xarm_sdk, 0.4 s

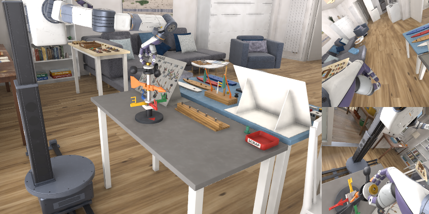R 440 -470 320, 1 1 -100, -54 84 0, 38, tips 15 20 124, 24 73 125, 6 73 126, -10 41 65, -21 39 60. L 419 401 513, 5 -13 -99, -94 -35 0, 0, tips 15 -38 125, 16 -56 126, 6 -44 74, -10 -40 66, -22 -39 59. Base. Camera -224 -1683 598, 49 80 -36, 85 -52 0
right.set_servo_cartesian([440.2, -469.5, 319.6, 179.9, 0.8, -147.4])
right.set_gripper_position(333)
right.move_thumb(14.8, 20.3, 124.4)
right.move_index(23.8, 72.9, 125.3)
right.move_middle(5.9, 72.8, 125.6)
right.move_ring(-9.7, 40.5, 65.5)
right.move_little(-21.1, 38.5, 59.6)
left.set_servo_cartesian([418.8, 401.4, 512.5, -179.9, -8.1, -69.7])
left.set_gripper_position(0)
left.move_thumb(15.1, -38.3, 124.6)
left.move_index(16.0, -55.7, 125.8)
left.move_middle(6.3, -43.5, 74.4)
left.move_ring(-9.6, -40.4, 66.2)
left.move_little(-21.6, -39.4, 59.0)
base.move(0.0, 0.0, 0.0)

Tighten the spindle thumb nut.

right.set_servo_cartesian([440.0, -470.1, 319.9, 180.1, -0.1, -134.3])
right.set_gripper_position(335)
right.move_thumb(14.7, 20.3, 124.4)
right.move_index(23.7, 72.7, 125.2)
right.move_ring(-9.7, 40.6, 65.4)
right.move_little(-20.8, 38.6, 59.7)
left.set_servo_cartesian([418.7, 401.7, 512.8, -179.9, -8.2, -69.7])
left.set_gripper_position(4)
left.move_thumb(14.5, -38.6, 124.4)
left.move_index(15.8, -55.8, 125.8)
left.move_middle(6.3, -43.6, 74.6)
left.move_ring(-9.7, -40.8, 65.5)
left.move_little(-21.3, -39.3, 59.3)
base.move(0.0, -0.2, 0.0)
